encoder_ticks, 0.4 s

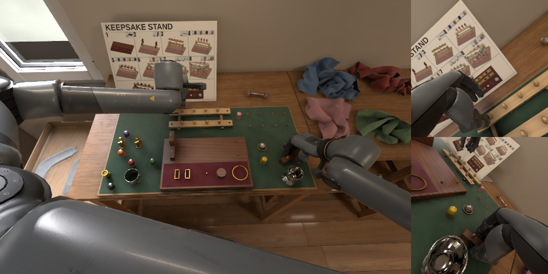R joints 15 71 -50 122 40 -37 23, 477 -201 35, 1 0 -100, 78 62 1, 15, tips 17 29 124, 25 61 125, 6 60 124, -14 58 121. L joints 48 67 -73 114 29 -66 89, 586 218 99, -1 0 -100, -96 -27 0, 38, tips 17 -20 123, 26 -74 124, 6 -74 125, -15 -74 121. Torso joints 675. Base. Head 14 58. Camera 117 17 635, 51 13 -85, 24 -97 0
2213,2858,1478,3439,2501,1630,2310,15,17,29,124,25,61,125,6,60,124,-14,58,121,2597,2806,1221,3341,2382,1295,3065,38,17,-20,123,26,-74,124,6,-74,125,-15,-74,121,675,0,0,2048,2206,2708

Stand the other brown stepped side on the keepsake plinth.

2242,2896,1488,3479,2560,1615,2291,0,19,50,117,24,50,121,6,55,122,-14,57,120,2597,2806,1221,3341,2383,1295,3065,38,17,-20,123,26,-74,124,6,-74,125,-15,-74,121,675,0,0,2048,2206,2708
